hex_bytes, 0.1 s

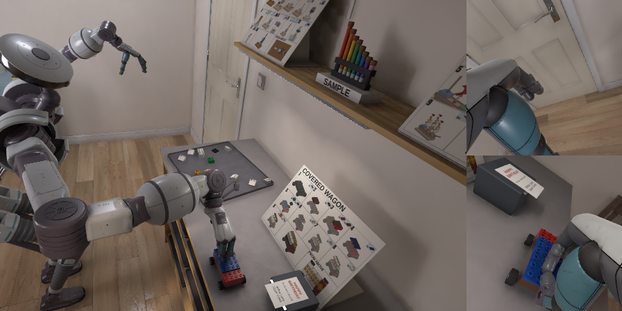R 55 808 649, 3 100 -5, 33 -5 -94, 0, tips 24 48 131, 28 68 133, 8 54 88. L -552 537 1706, 0 100 0, -78 0 -62, 119, tips 21 14 152, 30 -130 154, 6 -130 154. Camera 866, 6 53 84, 99 -11 0

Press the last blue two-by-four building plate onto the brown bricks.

7FB80280A800800800FED8008008008008008008008008008017FF800800800800000800800800800800800800800800
